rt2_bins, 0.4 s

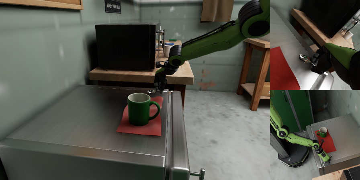R 429 -565 17, 6 -1 -100, 43 -90 4, 16, tips 15 32 124, 24 62 125, 6 63 125, -10 40 65. Camera 389 282 354, 18 -91 -37, -98 -19 -2

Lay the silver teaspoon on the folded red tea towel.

0 128 128 128 128 128 128 225 128 129 129 128 126 129 128 124 129 128 128 129
